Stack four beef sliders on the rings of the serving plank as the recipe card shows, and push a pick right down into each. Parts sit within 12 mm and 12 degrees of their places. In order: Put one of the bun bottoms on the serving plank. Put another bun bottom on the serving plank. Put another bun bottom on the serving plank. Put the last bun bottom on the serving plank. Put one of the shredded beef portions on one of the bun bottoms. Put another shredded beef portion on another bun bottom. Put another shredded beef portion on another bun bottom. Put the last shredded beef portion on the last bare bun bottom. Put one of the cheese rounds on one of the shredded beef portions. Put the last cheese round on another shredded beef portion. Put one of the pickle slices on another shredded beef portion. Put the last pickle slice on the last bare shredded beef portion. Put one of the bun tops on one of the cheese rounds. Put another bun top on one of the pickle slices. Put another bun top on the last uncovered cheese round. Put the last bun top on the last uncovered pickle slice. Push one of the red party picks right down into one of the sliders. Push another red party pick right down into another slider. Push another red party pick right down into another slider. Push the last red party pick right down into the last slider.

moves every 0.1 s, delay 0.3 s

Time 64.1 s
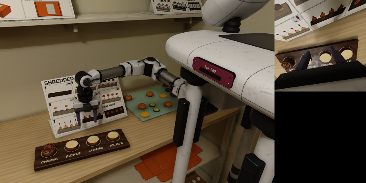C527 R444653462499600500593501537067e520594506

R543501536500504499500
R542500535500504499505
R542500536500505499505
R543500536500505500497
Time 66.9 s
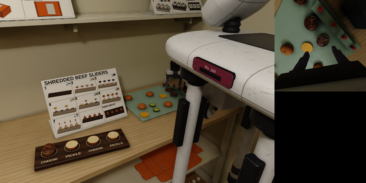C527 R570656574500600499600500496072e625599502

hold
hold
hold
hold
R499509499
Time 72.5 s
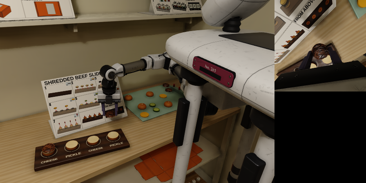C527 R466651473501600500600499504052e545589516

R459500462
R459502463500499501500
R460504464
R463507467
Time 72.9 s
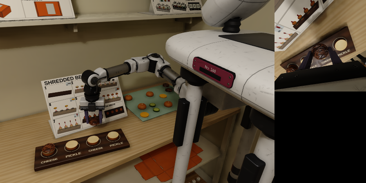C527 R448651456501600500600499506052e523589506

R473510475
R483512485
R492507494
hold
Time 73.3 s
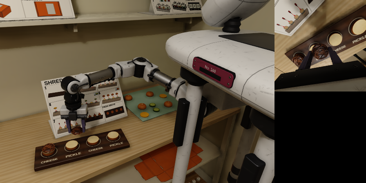C527 R431653440501600500600499507052e505591492

hold
R500507501
R500513501
R500515500
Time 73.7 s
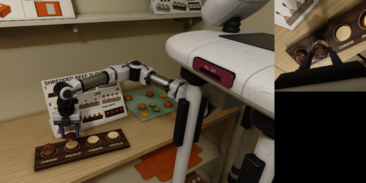C527 R427656436500600500600500507052e500593488

R500514500
R500512500
R500509500
R500506500
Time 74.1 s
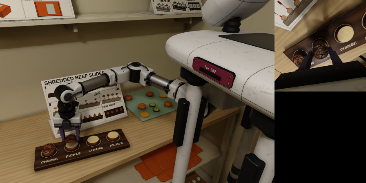C527 R427660436500600500600500507052e500595488

R500503500500500500514
R500501500
R500501500
hold
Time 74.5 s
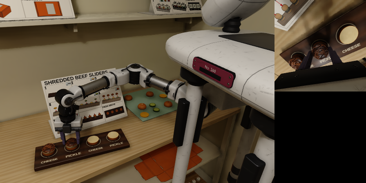C527 R427665436500600500600500507052e500597488

hold
hold
hold
hold
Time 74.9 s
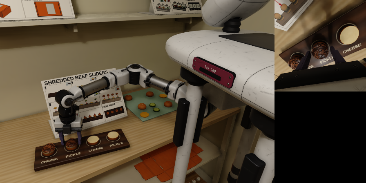C527 R427665436500600500600500507066e500598488

R500490500
R500480500
R500474500
R501474502
R508482508
R518493516
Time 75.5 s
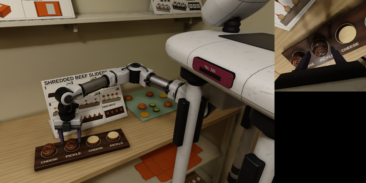C527 R427661436500600500600500507066e500596488

R527498526499502500500
R535499534499503500500
R539500538500504499500
R540500538500505499504
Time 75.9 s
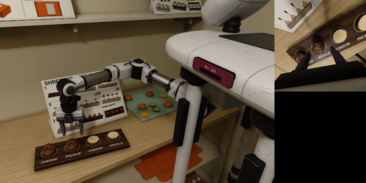C527 R431653439500600500600500507066e504591492

R539500538500506499500
R539500539500506500500
R539500539500506500500
R539500539500507499497
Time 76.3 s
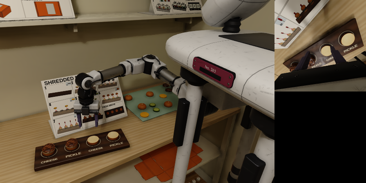C527 R446653456500600500600500501066e522590506

R539501539500507499500
R539501539500506499500
R538500539500506499500
R538500540500507500500
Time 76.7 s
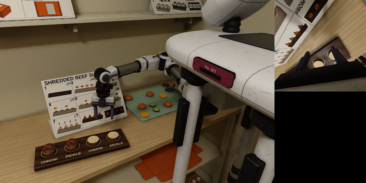C527 R463653473500600499600500491070e543589516

R538500540501507500500
R538500540501506499500
R538500540500506499500
R538500540500507500504
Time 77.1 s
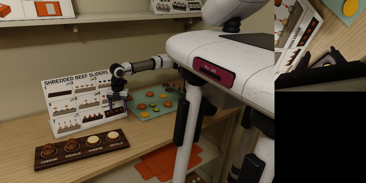C527 R480653491500600499598500481068e565589520

R538500541500507500500
R537500541500506499500
R537500540500506499500
R537500541501507500500
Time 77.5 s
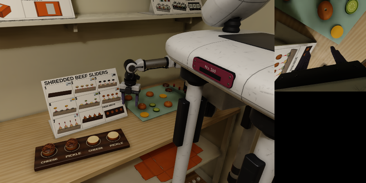C527 R496653509500600500596500472068e586589518

R537500541501507500500
R537501541500506499500
R536501541500506499503
R536500542501507500500
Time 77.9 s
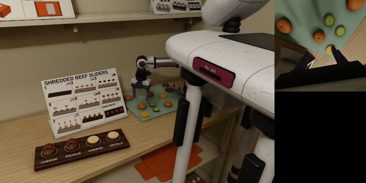C527 R512653527500600500593500462072e601591514

R536499542501507500500
R536500542500506500500
R536500542500506500503
R536500542501507499496
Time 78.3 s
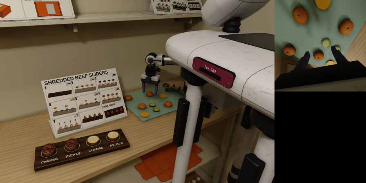C527 R527653546500600500588500453072e610592510

R535500542501507499500
R534500542500506500500
R534500542500505500506
R534501542501504500500
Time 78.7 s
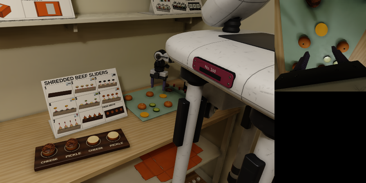C527 R542653565500600500583500445075e613593509

R532503539501503500500
R527506534501502499500
R518511524
R509514513
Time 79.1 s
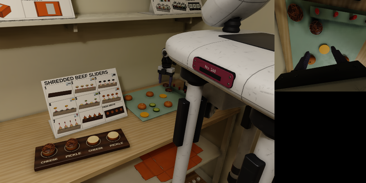C527 R557653584500600499579500438071e610595511

R503510505
hold
hold
hold
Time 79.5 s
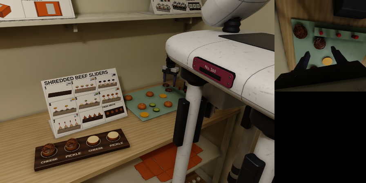C527 R566657595500600499577499437071e605599514

R500509502
R500519502
R500524502
R500523501
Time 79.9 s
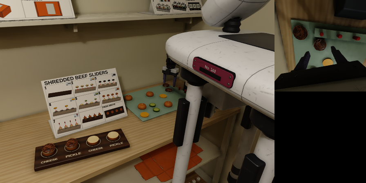C527 R566658595501600500578500437071e605599514

R500518500
R500513500
R500508500
R499505500
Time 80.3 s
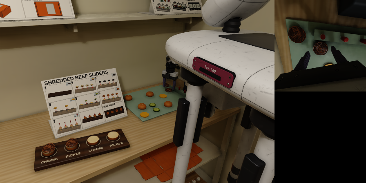C527 R566667596500600500578500437071e604604514

R500503500
R500501500
hold
R500499500500500500479
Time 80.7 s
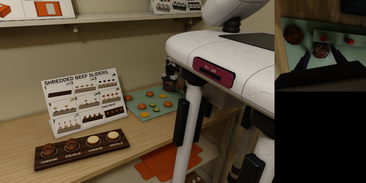C527 R566672596501600500578500437071e604606514

R500500500
hold
hold
hold
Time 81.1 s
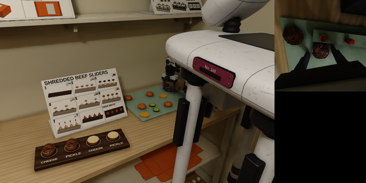C527 R566672596501600500578500437069e604606514

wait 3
R500493500
R500485500
R500473499
R499465498
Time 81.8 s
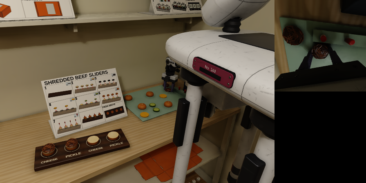C527 R566672596500600500578500437052e604606514

R495465494
R490470489500499500500
R485479482499498500500
R480487476499497500500
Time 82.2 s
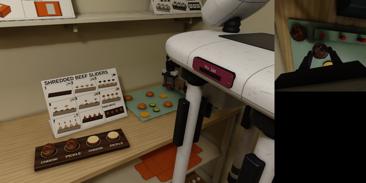C527 R565661595500600500578500437052e605600514

R475495469500496501500
R470499463500495501500
R467500459499494500500e509500495
R465500458499494500500
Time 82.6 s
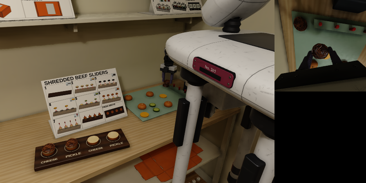C527 R559652588501600500579499439052e608595512

R465500458500493500500
R465500458500493500500
R465500458499493500500
R465500458499493501500
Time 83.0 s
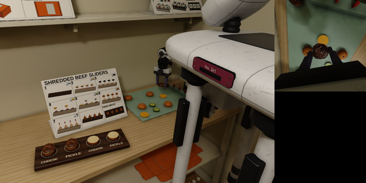C527 R546651570500600500584500446052e613594509

R465500458499493501500
R466500458499493500500
R466500458499493500500
R465500458500493500500
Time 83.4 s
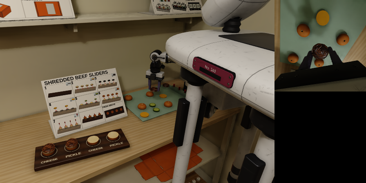C527 R531651551500600500589500455052e612592510

R465500458500493500500
R466500458499493500500
R466500458499493501500
R466500458500493501500
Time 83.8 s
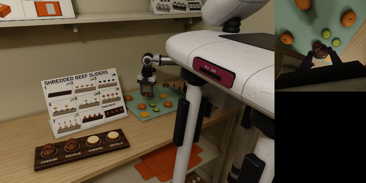C527 R517651532501600500594500465052e605590513

R466500458500493500500
R465499458499493500500
R465500458499493500500
R466500458500493500500
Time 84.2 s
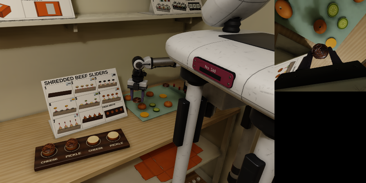C527 R503651513500600500597500475052e593589517

R467500458500493501500
R466500458499493501500
R466500458499493500500
R466500458500494500500
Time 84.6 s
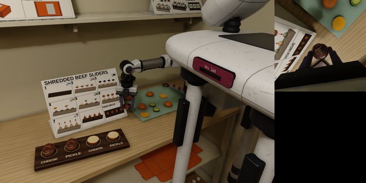C527 R488651494501600500599499486052e574588519

R466499458500494501500
R466499458500493501500
R466500458500494500500
R466501458500495500500
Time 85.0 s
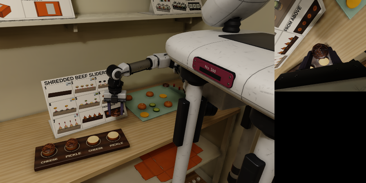C527 R474651476501600500600499496052e553587518

R468503460499496500500
R471506465
R480510475500499501500
R489513486
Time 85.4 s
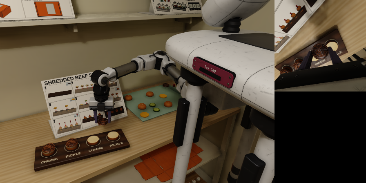C527 R459651457501600500600499505052e531586510

R496509495
R499503499
hold
hold
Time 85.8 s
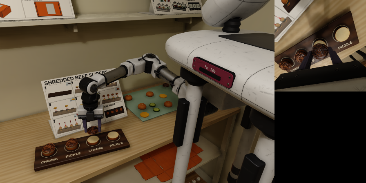C527 R450655445500600500600500507052e519589504

R500505500
R500512500
R500515499
R500513499
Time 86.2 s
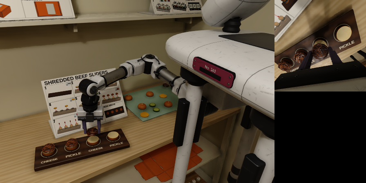C527 R450656445500600500600500507052e518589504

R501511500
R500508500
R500505500
R500504500500500500515
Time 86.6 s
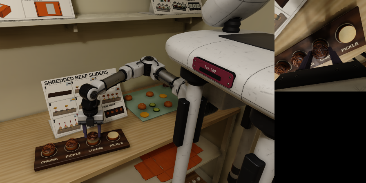C527 R450662444500600500600500507052e518592504

hold
hold
hold
hold
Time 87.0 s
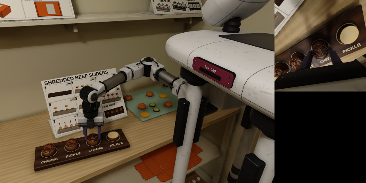C527 R450665445500600500600500507052e517593504

hold
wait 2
R500492500
R502484502
R508481510
